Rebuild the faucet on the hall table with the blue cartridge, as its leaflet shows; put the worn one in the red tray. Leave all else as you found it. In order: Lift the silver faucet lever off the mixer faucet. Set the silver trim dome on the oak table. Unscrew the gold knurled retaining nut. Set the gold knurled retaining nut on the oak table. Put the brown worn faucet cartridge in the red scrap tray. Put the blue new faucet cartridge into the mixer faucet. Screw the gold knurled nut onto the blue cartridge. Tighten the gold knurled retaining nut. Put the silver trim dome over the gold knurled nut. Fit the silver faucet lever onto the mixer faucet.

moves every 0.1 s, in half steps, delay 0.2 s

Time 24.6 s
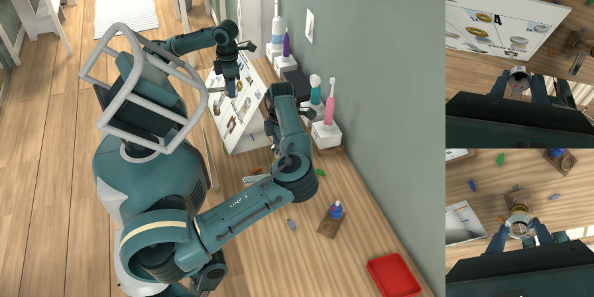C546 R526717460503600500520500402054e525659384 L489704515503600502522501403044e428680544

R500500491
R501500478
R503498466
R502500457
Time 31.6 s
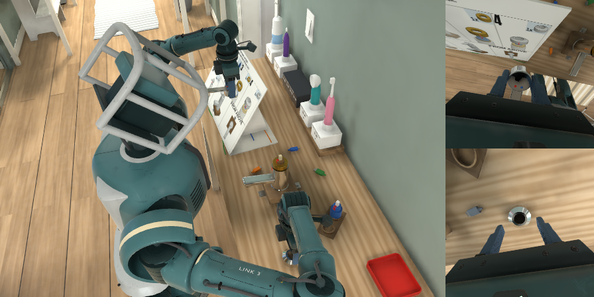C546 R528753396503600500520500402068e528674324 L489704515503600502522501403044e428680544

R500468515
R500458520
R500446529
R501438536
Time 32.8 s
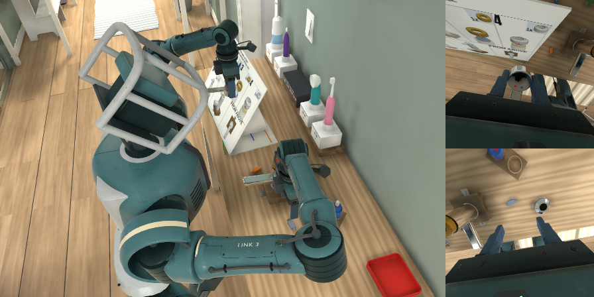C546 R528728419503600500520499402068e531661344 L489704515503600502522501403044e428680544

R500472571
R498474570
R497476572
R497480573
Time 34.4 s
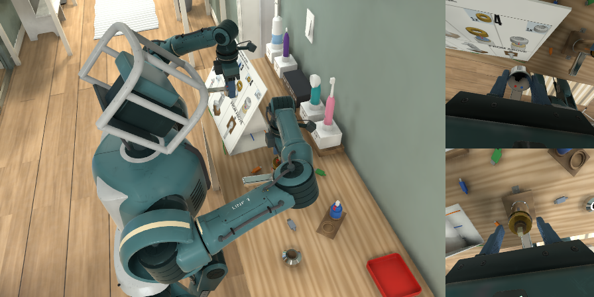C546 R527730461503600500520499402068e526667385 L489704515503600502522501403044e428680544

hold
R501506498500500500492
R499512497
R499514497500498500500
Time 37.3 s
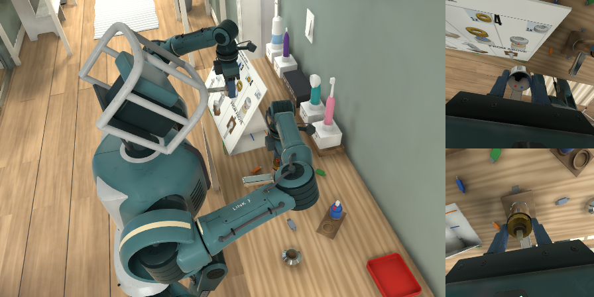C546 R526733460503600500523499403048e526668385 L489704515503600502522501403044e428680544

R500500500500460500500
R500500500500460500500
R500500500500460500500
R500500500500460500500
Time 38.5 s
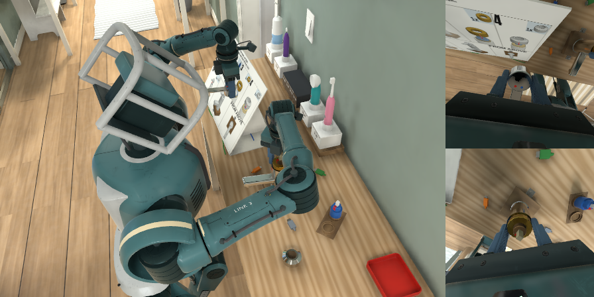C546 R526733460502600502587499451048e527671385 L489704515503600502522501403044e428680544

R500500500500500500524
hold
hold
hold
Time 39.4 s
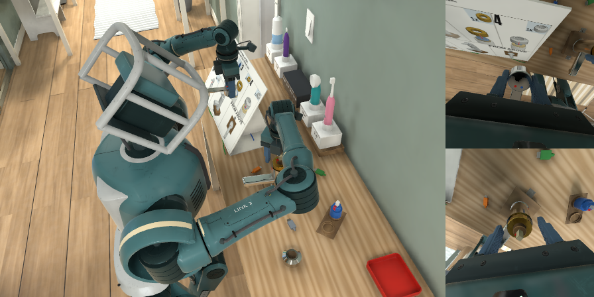C546 R526733460502600502588499452072e527671385 L489704515503600502522501403044e428680544

R500500500500622500500
R500500500500622500500
R500500500500622500500
R500500500501622498500
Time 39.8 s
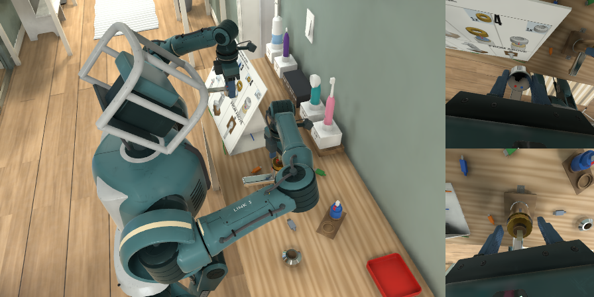C546 R526733460503600501537499407072e526669385 L489704515503600502522501403044e428680544

R500500500501622498500
R500500500500624500500
R500500500502622501500
R500498500502622501500
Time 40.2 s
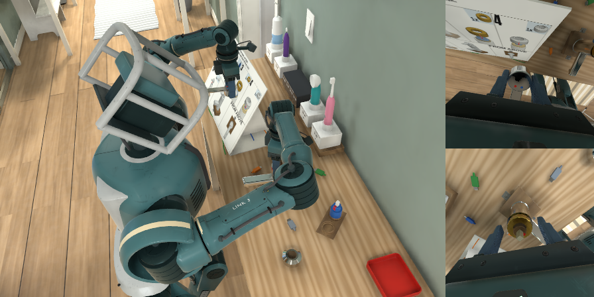C546 R527733460503600498451500413072e526667385 L489704515503600502522501403044e428680544

R501498498500622500500
R500500500500622500500
R500500500500622500500
R498500499500594500500
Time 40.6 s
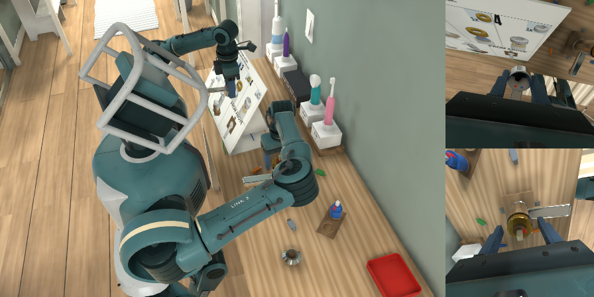C546 R527733459500600497401500485072e525665386 L489704515503600502522501403044e428680544

R500500500500548500500
R500500500500512500500
hold
R500500500
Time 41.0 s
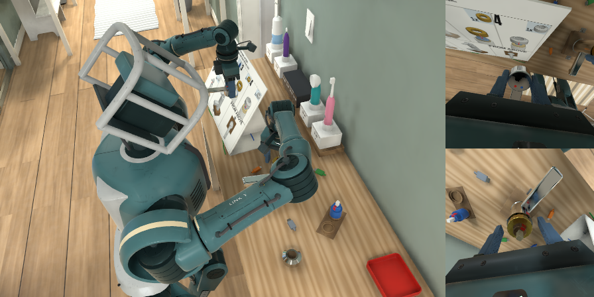C546 R526733459498600497412500548072e525662386 L489704515503600502522501403044e428680544

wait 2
R500500500500500500460
R500500500500500500460
R500500500500500500460
R500500500500500500460
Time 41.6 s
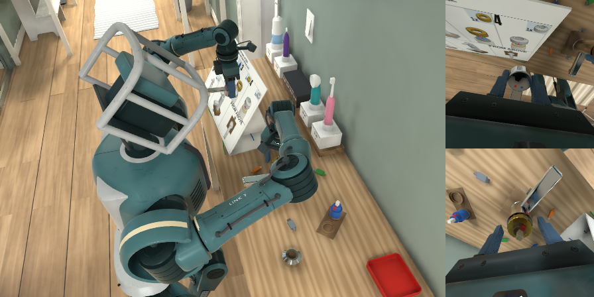C546 R526733459498600497412500548068e525662386 L489704515503600502522501403044e428680544

R500500500500500500460
R500500500500500500490
R500500500500500500490
R500500500500500500490
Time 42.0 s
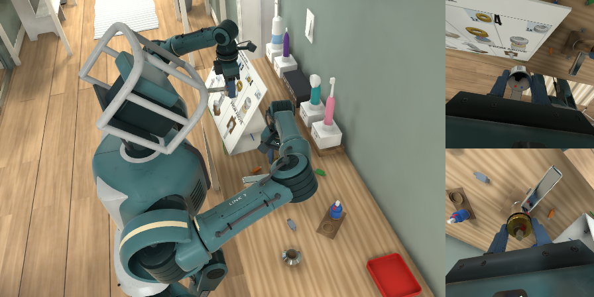C546 R526733459498600497412500548048e525662386 L489704515503600502522501403044e428680544

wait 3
R500500500500474500500
R500500500500430500500
R500500500500398500500
R500500500500388500500
R500500500500386500500
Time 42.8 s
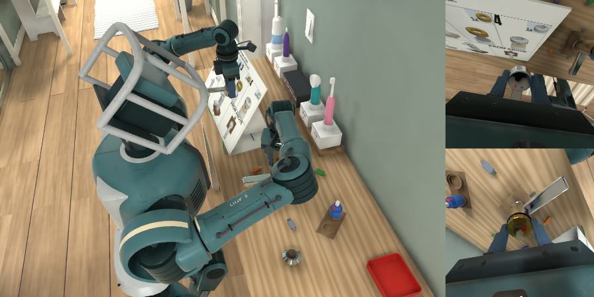C546 R527733459499600497402500517048e525663386 L489704515503600502522501403044e428680544

R500500500500388500500
R500500500500388500500
R500500500500386500500
R500500500500384500500
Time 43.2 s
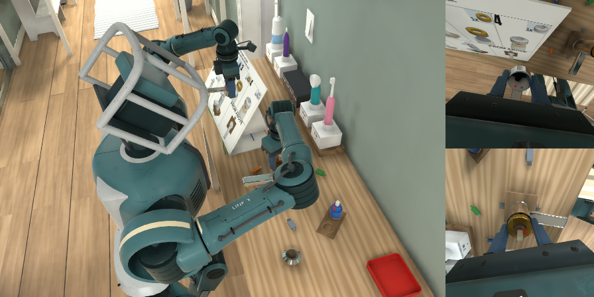C546 R527733459502600497421500439048e526667385 L489704515503600502522501403044e428680544

R500500500500386500500
R500500500500388500500
R500500500500386500500
R500500500500386500500
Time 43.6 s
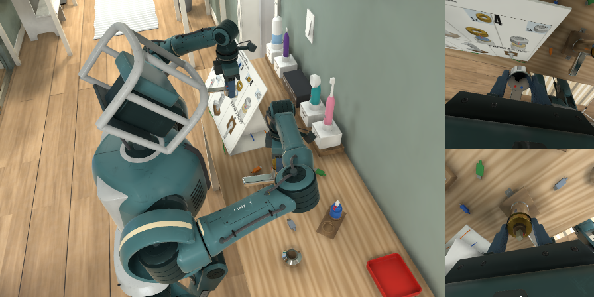C546 R527733460503600500493500400048e527670385 L489704515503600502522501403044e428680544

R500500500500386500500
R500500500500386500500
R500500500500412500500
R500500500500456500500
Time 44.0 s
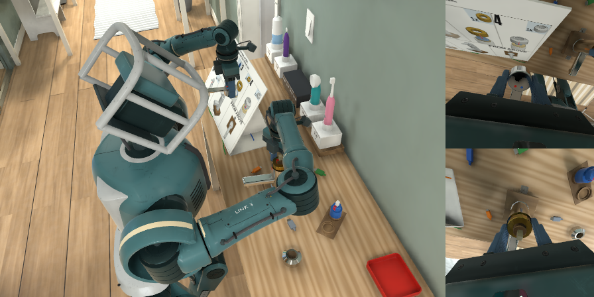C546 R526733460503600502570500428048e527672384 L489704515503600502522501403044e428680544

hold
hold
R500498500
R500496500
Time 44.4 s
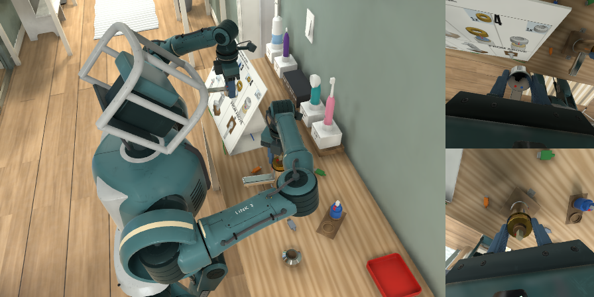C546 R526733460502600503588500452048e527673384 L489704515503600502522501403044e428680544

hold
hold
R500500500500500500524
hold
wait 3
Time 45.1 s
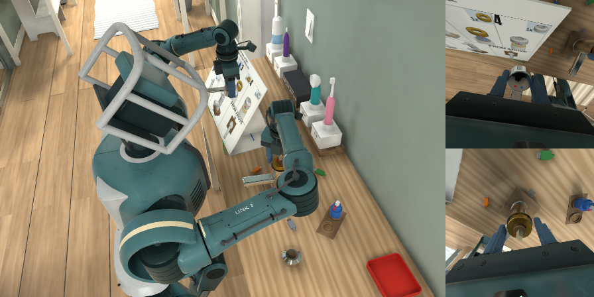C546 R526733460502600503588500452063e527673384 L489704515503600502522501403044e428680544

hold
hold
R500500500500522500500
R500500500500570500500
R498500499500606500500
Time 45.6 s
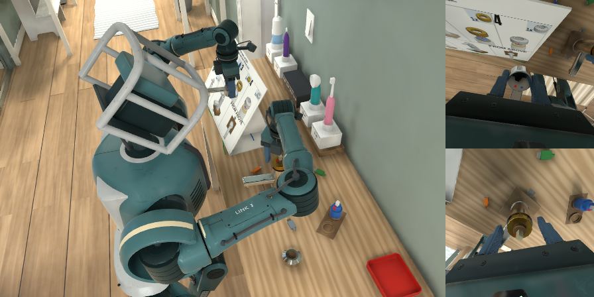C546 R526733460502600503587500451072e527673384 L489704515503600502522501403044e428680544

R498500499500620500500
R500500500500622500500
R502500501500620500500
R502500501501622498500
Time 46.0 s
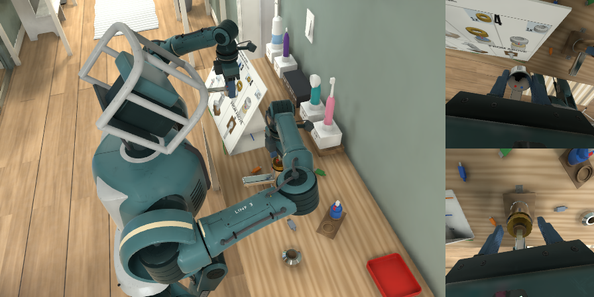C546 R526733460503600501529500404072e527672384 L489704515503600502522501403044e428680544

R500500500501622498500
R498498499500624500500
R500498500502622501500
R500500500500620500500
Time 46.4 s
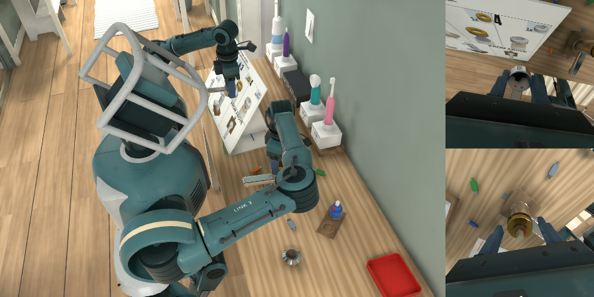C546 R527733460503600498443500418072e527670385 L489704515503600502522501403044e428680544

R501500498500622500500
R500500500500622500500
R500500500501622498500
R500500500500598500500
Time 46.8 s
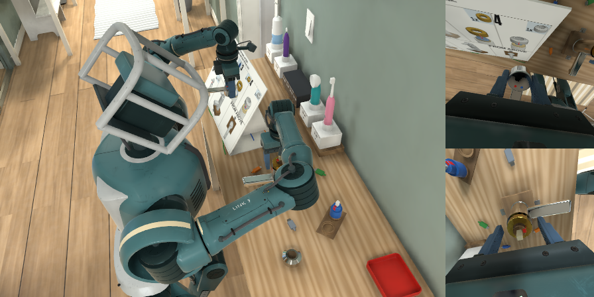C546 R527733459500600496400500493072e526668385 L489704515503600502522501403044e428680544

R500500500500552500500
R500500500500516500500
R500500500
hold
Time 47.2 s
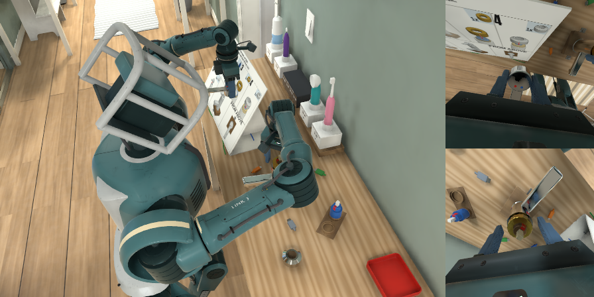C546 R526733459499600497412500548072e526666386 L489704515503600502522501403044e428680544

hold
R500500500500500500460
R500500500500500500460
R500500500500500500460
R500500500500500500460
R500500500500500500460
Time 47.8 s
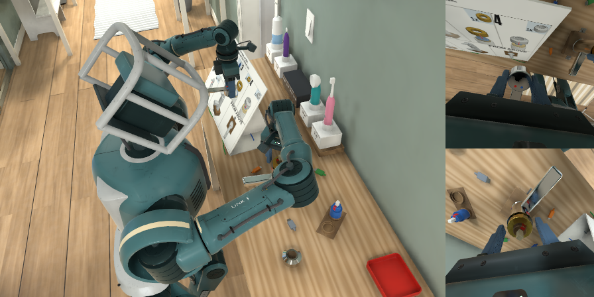C546 R527733459499600497412500548059e526666386 L489704515503600502522501403044e428680544

R500500500500500500490
R500500500500500500490
R500500500500500500490
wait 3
R500500500500478500500
R500500500500436500500
R500500500500402500500
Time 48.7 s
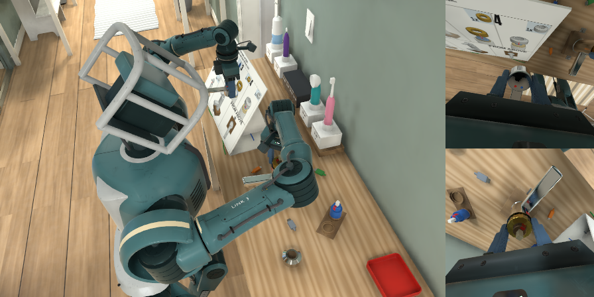C546 R526733459498600497412500548048e526666386 L489704515503600502522501403044e428680544

R500500500500388500500
R500500500500386500500
R500500500500386500500
R500500500500386500500
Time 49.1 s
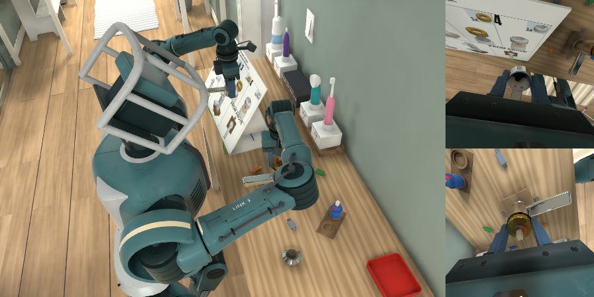C546 R527733459501600496401500488048e526668385 L489704515503600502522501403044e428680544

R500500500500386500500
R500500500500386500500
R500500500500386500500
R500500500500386500500
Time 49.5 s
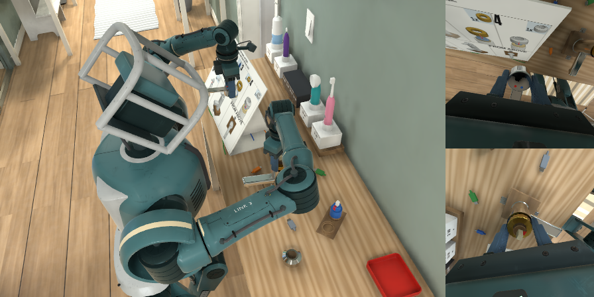C546 R527733460503600498442500418048e527671385 L489704515503600502522501403044e428680544

R501500498500386500500
R501500498500386500500
R501500498498386499500
R501500498498386499500
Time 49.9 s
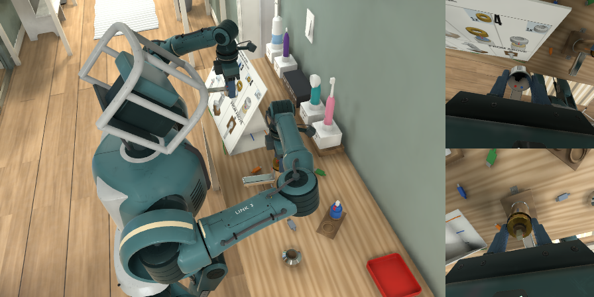C546 R526733460503600501522500402048e527672384 L489704515503600502522501403044e428680544

R500500500498408499500
R501500498498452499500
hold
R501500498498498499500
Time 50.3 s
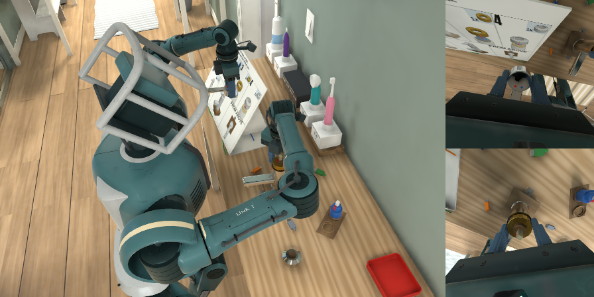C546 R526733460502600503585500447048e527674384 L489704515503600502522501403044e428680544

hold
hold
R500498500500500500500
R500496500
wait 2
R500500500500500500524
hold
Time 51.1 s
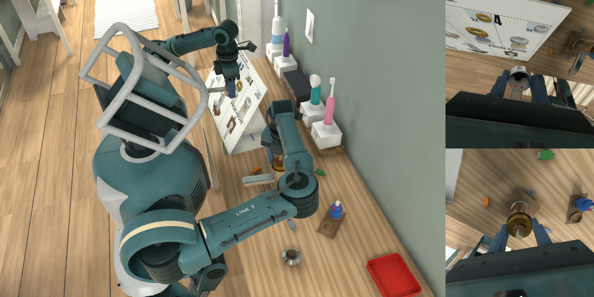C546 R526733460501600503588500452048e527674384 L489704515503600502522501403044e428680544

hold
hold
hold
hold
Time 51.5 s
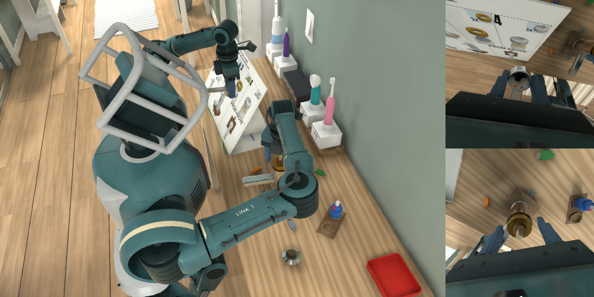C546 R526733460501600503588500452072e527674384 L489704515503600502522501403044e428680544

hold
R500500500500526500500
R500500500500574500500
R500500500500610500500
R500500500500620500500
R500500500500622500500
